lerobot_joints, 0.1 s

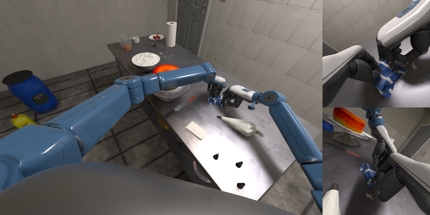R joints 31 39 -26 89 74 -51 -23, 829 -255 21, 18 32 -93, 75 57 34, 0, tips 30 62 114, 24 68 177, 9 62 106, -14 57 94, -31 55 84. L joints 71 4 -80 61 56 -47 27, 885 -201 23, 0 -12 -99, -82 57 -7, 0, tips 22 -64 175, 32 -75 178, 6 -69 177, -17 -69 172, -39 -73 155. Torso joints 382. Camera 135 16 654, 65 16 -75, 23 -97 0
{"right_j1.pos": 31.1, "right_j2.pos": 39.1, "right_j3.pos": -25.8, "right_j4.pos": 89.1, "right_j5.pos": 74.2, "right_j6.pos": -51.4, "right_j7.pos": -23.2, "right_grip.pos": 0, "right_thumb_x.pos": 29.9, "right_thumb_y.pos": 62.2, "right_thumb_z.pos": 114.0, "right_index_x.pos": 24.4, "right_index_y.pos": 67.8, "right_index_z.pos": 176.7, "right_middle_x.pos": 8.6, "right_middle_y.pos": 61.6, "right_middle_z.pos": 105.8, "right_ring_x.pos": -13.7, "right_ring_y.pos": 57.4, "right_ring_z.pos": 93.8, "right_little_x.pos": -31.3, "right_little_y.pos": 55.1, "right_little_z.pos": 84.3, "left_j1.pos": 70.6, "left_j2.pos": 4.2, "left_j3.pos": -80.0, "left_j4.pos": 60.6, "left_j5.pos": 56.5, "left_j6.pos": -47.3, "left_j7.pos": 27.3, "left_grip.pos": 0, "left_thumb_x.pos": 21.7, "left_thumb_y.pos": -63.9, "left_thumb_z.pos": 174.8, "left_index_x.pos": 31.8, "left_index_y.pos": -74.9, "left_index_z.pos": 178.1, "left_middle_x.pos": 6.1, "left_middle_y.pos": -68.9, "left_middle_z.pos": 176.6, "left_ring_x.pos": -17.5, "left_ring_y.pos": -68.7, "left_ring_z.pos": 172.2, "left_little_x.pos": -39.4, "left_little_y.pos": -73.1, "left_little_z.pos": 155.2, "t1.pos": 382.2}

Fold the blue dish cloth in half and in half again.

{"right_j1.pos": 31.2, "right_j2.pos": 39.0, "right_j3.pos": -25.8, "right_j4.pos": 88.9, "right_j5.pos": 74.2, "right_j6.pos": -51.4, "right_j7.pos": -23.4, "right_grip.pos": 0, "right_thumb_x.pos": 29.7, "right_thumb_y.pos": 62.4, "right_thumb_z.pos": 114.4, "right_index_x.pos": 24.5, "right_index_y.pos": 67.0, "right_index_z.pos": 176.8, "right_middle_x.pos": 8.6, "right_middle_y.pos": 61.3, "right_middle_z.pos": 106.1, "right_ring_x.pos": -14.2, "right_ring_y.pos": 56.6, "right_ring_z.pos": 93.9, "right_little_x.pos": -31.3, "right_little_y.pos": 55.1, "right_little_z.pos": 84.2, "left_j1.pos": 70.2, "left_j2.pos": 4.1, "left_j3.pos": -80.0, "left_j4.pos": 60.1, "left_j5.pos": 56.8, "left_j6.pos": -47.1, "left_j7.pos": 27.0, "left_grip.pos": 0, "left_thumb_x.pos": 26.2, "left_thumb_y.pos": -96.4, "left_thumb_z.pos": 158.7, "left_index_x.pos": 27.7, "left_index_y.pos": -54.9, "left_index_z.pos": 169.1, "left_middle_x.pos": 6.8, "left_middle_y.pos": -60.2, "left_middle_z.pos": 172.4, "left_ring_x.pos": -17.7, "left_ring_y.pos": -69.9, "left_ring_z.pos": 172.8, "left_little_x.pos": -39.4, "left_little_y.pos": -73.0, "left_little_z.pos": 155.2, "t1.pos": 381.9}
